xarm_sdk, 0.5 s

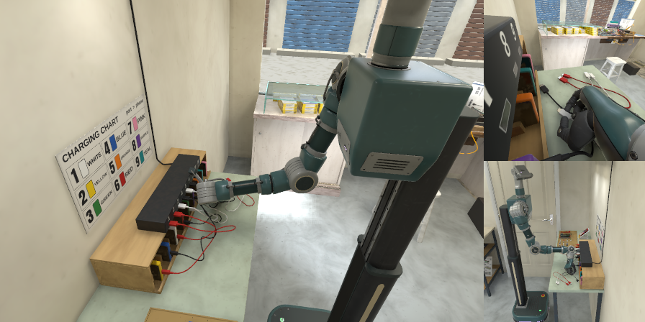R 494 -245 -2, 41 -32 -85, -59 -80 1, 0, tips 17 38 105, 18 61 107, 6 44 66, -10 41 60, -21 40 54. Base. Camera 286 590 731, 8 -84 -54, -99 -12 3
arm.set_servo_cartesian([493.8, -245.1, -2.1, 179.1, -31.4, -36.0])
arm.set_gripper_position(0)
arm.move_thumb(17.5, 37.8, 104.6)
arm.move_index(18.1, 60.9, 106.7)
arm.move_middle(6.5, 43.5, 66.2)
arm.move_ring(-10.0, 40.6, 60.2)
arm.move_little(-21.3, 39.9, 53.7)
base.move(0.0, 0.0, 0.0)

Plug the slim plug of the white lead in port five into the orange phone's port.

arm.set_servo_cartesian([488.5, -248.9, 12.6, 180.0, -31.5, -24.2])
arm.move_thumb(18.2, 40.8, 104.7)
arm.move_index(19.1, 57.7, 106.0)
arm.move_middle(6.5, 44.5, 62.8)
arm.move_ring(-10.0, 42.3, 55.7)
arm.move_little(-21.3, 40.9, 51.7)
base.move(0.1, 0.0, 0.0)
